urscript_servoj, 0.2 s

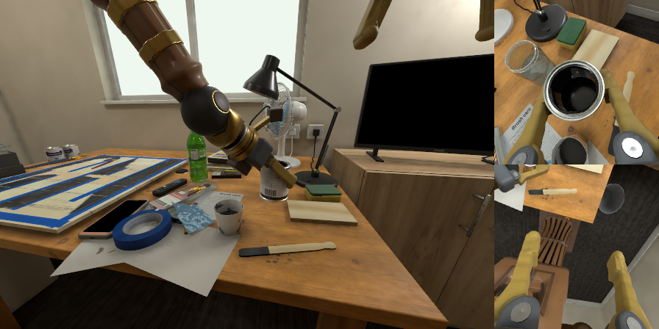R joints 168 -5 16 100 1 -66 16, 412 -127 348, 0 0 -100, 0 -100 0, 100. L joints 126 8 28 109 -11 20 -31, 538 19 130, 55 -51 -66, -69 -73 0, 64. Torso joints 329. Camera 179 17 268, 94 18 -30, 19 -98 0
servoj([2.9299, -0.0840, 0.2719, 1.7535, 0.0175, -1.1471, 0.2775]) # right
rq_move(0) # right
servoj([2.1935, 0.1390, 0.4840, 1.9043, -0.1893, 0.3441, -0.5443]) # left
rq_move(91) # left
set_torso([0.329])

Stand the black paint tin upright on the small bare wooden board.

servoj([2.1509, -0.0794, 0.4889, 1.6978, -0.0518, 0.3042, -0.4764]) # left
rq_move(119) # left
